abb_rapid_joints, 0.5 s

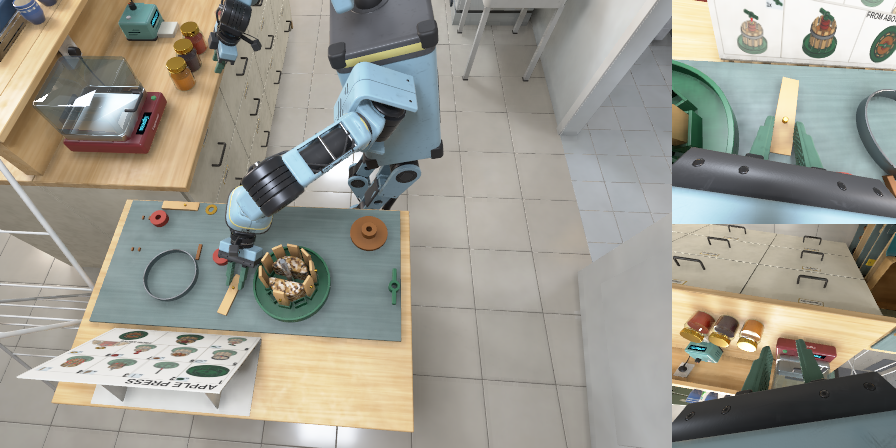R joints 131 23 -113 110 77 -75 73, 510 -100 242, 53 -12 -84, -19 95 -26, 34. L joints -54 134 13 105 46 -65 -29, 435 553 25, 26 71 -65, 94 -34 0, 27. Torso joints 493. Base. Camera 103 893 1051, 4 -45 -89, -100 0 -4
T_ROB_R: MoveAbsJ [131.4,23.0,-113.3,109.9,76.8,-75.0,72.7], vmax, fine, tool0;
T_ROB_R: g_MoveTo 33.7;
T_ROB_L: MoveAbsJ [-53.9,133.6,13.1,104.7,45.8,-65.0,-29.2], vmax, fine, tool0;
T_ROB_L: g_MoveTo 26.9;
Set_torso [493.2];
Set_base [0.0,0.0,0.0];

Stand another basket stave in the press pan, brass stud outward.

T_ROB_R: MoveAbsJ [132.0,23.1,-113.1,110.2,77.0,-75.3,72.7], vmax, fine, tool0;
T_ROB_L: MoveAbsJ [-35.6,129.7,8.5,112.8,51.6,-68.3,-39.0], vmax, fine, tool0;
T_ROB_L: g_MoveTo 0.0;
Set_torso [491.4];
Set_base [0.1,0.0,0.0];
